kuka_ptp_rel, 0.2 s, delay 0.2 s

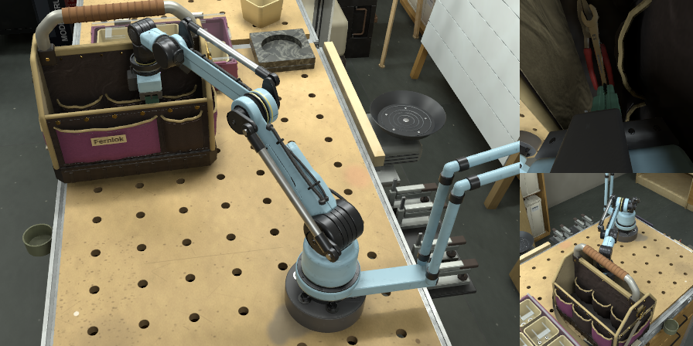R joints -33 57 89 0 90 -59, 471 302 139, 0 0 -100, 100 3 0, 5. Camera -702 251 1030, 72 -12 -68, -16 -99 1

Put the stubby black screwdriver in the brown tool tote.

PTP_REL {A1 0.00, A2 0.17, A3 2.22, A4 0.00, A5 0.00, A6 0.00}
GRIP(0.0)
